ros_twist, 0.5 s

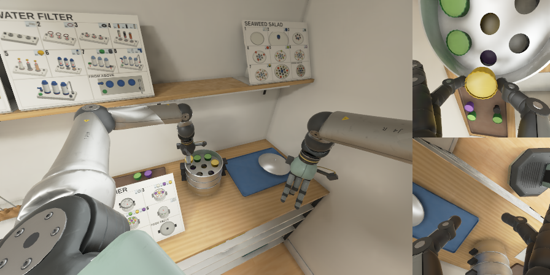R 619 -33 281, 0 0 -100, -100 -5 0, 62, tips 0 -41 145, 23 100 132, 0 39 146, -23 100 132. L 526 457 225, 15 14 -98, -74 -63 -21, 42, tips 0 31 145, 23 -90 139, 0 -29 146, -23 -88 140. Base. Head 36 35. Camera 128 54 772, 66 47 -58, 58 -81 0

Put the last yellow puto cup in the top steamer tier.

right_twist: {linear: {x: 0.000, y: 0.000, z: 0.000}, angular: {x: 0.00, y: 0.00, z: 0.00}}
right_gripper: {position: 0.062}
right_thumb: {thumb_x: 0.000, thumb_y: 0.000, thumb_z: 0.000}
right_index: {index_x: 0.000, index_y: 0.000, index_z: 0.000}
right_middle: {middle_x: 0.000, middle_y: 0.000, middle_z: 0.000}
right_ring: {ring_x: 0.000, ring_y: 0.000, ring_z: 0.000}
left_twist: {linear: {x: 0.019, y: -0.014, z: -0.058}, angular: {x: -0.01, y: 0.01, z: 0.11}}
left_gripper: {position: 0.028}
left_thumb: {thumb_x: 0.000, thumb_y: 0.000, thumb_z: 0.000}
left_index: {index_x: 0.000, index_y: 0.000, index_z: 0.000}
left_middle: {middle_x: 0.000, middle_y: 0.000, middle_z: 0.000}
left_ring: {ring_x: 0.000, ring_y: 0.000, ring_z: 0.000}
cmd_vel: {linear: {x: 0.000, y: 0.000}, angular: {z: 0.000}}
head: {pan: 0.00, tilt: 0.00}
